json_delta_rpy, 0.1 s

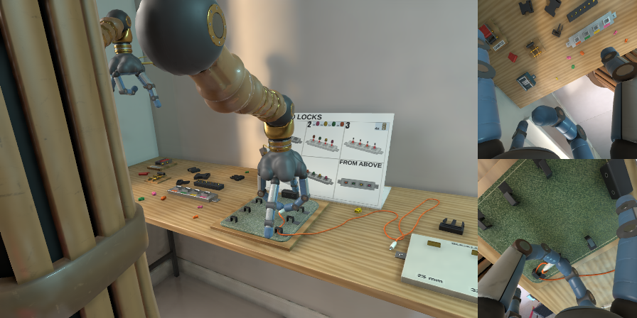R 428 -248 44, 6 0 -100, -7 -100 0, 0, tips 0 -8 163, 131 0 169, 0 10 163, -131 0 169. L 578 341 344, 0 0 -100, 0 -100 0, 195, tips 0 110 179, 144 0 159, 0 -110 179, 26 0 114. Base. Camera -325 -431 419, 89 36 -27, 36 -93 -8

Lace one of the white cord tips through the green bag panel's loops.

{"right": {"position": {"x": 2.3, "y": 3.6, "z": 0.3}, "rotation": {"roll": 0.0, "pitch": 0.0, "yaw": 1.8}}}
